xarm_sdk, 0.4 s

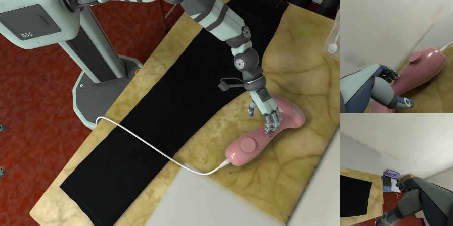R 562 22 381, 0 0 -100, 100 0 0, 81, tips 13 -10 103, 18 89 104, 3 90 105, -11 90 102. L 536 641 69, 38 -4 -92, -86 -39 -33, 63, tips 13 -1 104, 18 -77 105, 3 -77 105, -11 -77 102. Camera 741 420 856, -35 -6 -93, 18 98 -13
right.set_servo_cartesian([562.4, 21.9, 380.8, -179.9, 0.1, 90.0])
right.set_gripper_position(850)
right.move_thumb(12.5, -10.3, 103.3)
right.move_index(17.8, 89.0, 104.3)
right.move_middle(3.3, 89.6, 105.3)
right.move_ring(-10.6, 89.9, 102.2)
left.set_servo_cartesian([536.1, 640.6, 68.6, -160.1, -10.6, -69.1])
left.set_gripper_position(665)
left.move_thumb(12.9, -1.4, 104.2)
left.move_index(18.0, -77.4, 105.2)
left.move_middle(3.1, -76.8, 104.9)
left.move_ring(-10.7, -77.4, 102.5)

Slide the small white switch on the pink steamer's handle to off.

right.set_servo_cartesian([561.9, 21.3, 381.4, -179.9, 0.1, 90.1])
left.set_servo_cartesian([536.5, 639.5, 86.3, -160.5, -10.5, -69.1])
left.set_gripper_position(653)
left.move_thumb(12.8, -1.7, 104.2)
left.move_index(17.4, -76.4, 105.6)
left.move_middle(3.1, -76.9, 104.8)
left.move_ring(-10.7, -77.6, 102.5)
